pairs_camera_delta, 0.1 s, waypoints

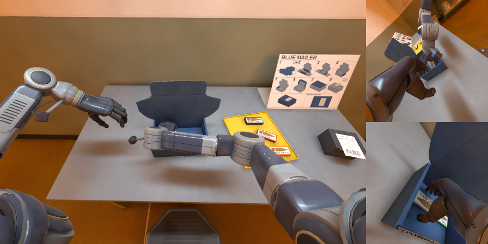R -73 80 712, 21 56 80, -5 -81 58, 74, tips 15 2 124, 21 91 126, 4 91 126, -13 92 122, -28 93 108. L -267 10 559, 14 59 79, -99 10 10, 51, tips 15 -14 124, 21 -80 125, 4 -81 125, -12 -81 122, -28 -83 109. Base. Head 0 53. Camera 655, 0 -60 -80

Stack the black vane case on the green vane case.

R: position x=+0 y=-26 z=-33 grip=+1 thumb thumb_x=-1 thumb_y=+0 thumb_z=+0 index index_x=+0 index_y=+1 index_z=+0 middle middle_x=+0 middle_y=+0 middle_z=+0 ring ring_x=+0 ring_y=+0 ring_z=+0 little little_x=-1 little_y=+0 little_z=+0 | L: position x=+1 y=+0 z=+0 grip=+1 thumb thumb_x=+0 thumb_y=+0 thumb_z=+0 index index_x=+0 index_y=+0 index_z=+0 middle middle_x=+0 middle_y=+0 middle_z=+0 ring ring_x=+0 ring_y=+0 ring_z=+0 little little_x=+0 little_y=+0 little_z=+0 | base forward=+0 left=+0 turn_left=+0.0 | head pan=+0.3 tilt=-0.2
